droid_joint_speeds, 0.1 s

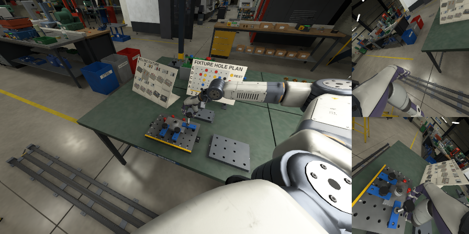R joints 95 79 -108 114 80 -41 9, 501 -324 1016, -1 1 -100, 87 49 0, 27, tips 15 25 124, 23 67 125, 6 68 125, -10 43 56, -22 41 51. L joints -7 75 45 119 80 -95 18, 412 464 1216, 0 0 -100, -100 0 0, 96, tips 15 12 123, 21 -106 124, 4 -106 125, -13 -107 122, -28 -104 102. Torso joints 781. Base. Head -28 47. Camera 121 -37 1493, 61 -32 -73, -47 -88 0

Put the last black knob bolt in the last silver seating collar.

[-0.03, 0.03, 0.00, 0.02, 0.00, 0.08, -0.01, 0.88, 0.000, 0.000, 0.000, 0.000, 0.000, 0.000, 0.000, 0.000, 0.000, 0.000, 0.000, 0.000, 0.000, 0.000, 0.000, 0.00, 0.00, 0.00, 0.00, 0.00, 0.00, 0.00, 0.00, 0.000, 0.000, 0.000, 0.000, 0.000, 0.000, 0.000, 0.000, 0.000, 0.000, 0.000, 0.000, 0.000, 0.000, 0.000, 0.000, 0.000, 0.000, 0.00, 0.00, 0.00]
